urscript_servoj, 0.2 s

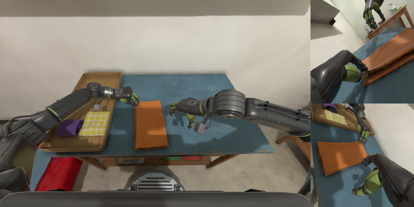R joints 62 58 -69 139 56 -66 35, 357 -112 883, 2 3 -100, 71 71 4, 79, tips 15 -1 125, 24 94 125, 7 94 125, -10 40 66, -21 39 59. L joints 52 42 -65 73 136 -56 -88, 508 111 804, 5 -53 -84, -7 84 -54, 0, tips 16 -38 126, 24 -53 126, 10 -53 127, -9 -41 57, -22 -41 52. Torso joints 358. Base. Head 0 51. Camera 98 0 1320, 62 0 -78, 0 -100 0
servoj([1.0766, 1.0196, -1.2029, 2.4287, 0.9821, -1.1445, 0.6143]) # right
rq_move(44) # right
set_thumb([0.015, -0.001, 0.125]) # right
set_index([0.024, 0.094, 0.125]) # right
set_middle([0.007, 0.094, 0.125]) # right
set_ring([-0.010, 0.040, 0.066]) # right
set_little([-0.021, 0.039, 0.059]) # right
servoj([0.9141, 0.7401, -1.1395, 1.2817, 2.3813, -0.9846, -1.5403]) # left
rq_move(254) # left
set_thumb([0.016, -0.038, 0.126]) # left
set_index([0.024, -0.053, 0.126]) # left
set_middle([0.010, -0.053, 0.127]) # left
set_ring([-0.009, -0.041, 0.057]) # left
set_little([-0.022, -0.041, 0.052]) # left
set_torso([0.358])
set_base([0.000, 0.000, 0.0000])
set_head([0.0017, 0.8986])

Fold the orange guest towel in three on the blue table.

rq_move(45) # right
set_index([0.024, 0.093, 0.125]) # right
servoj([0.8910, 0.7374, -1.1148, 1.2674, 2.4068, -0.9989, -1.5785]) # left
set_thumb([0.018, -0.063, 0.116]) # left
set_index([0.021, -0.040, 0.121]) # left
set_middle([0.006, -0.041, 0.120]) # left
set_ring([-0.010, -0.041, 0.057]) # left
set_little([-0.021, -0.041, 0.051]) # left
set_base([0.000, 0.000, 0.0001])
set_head([0.0017, 0.8968])
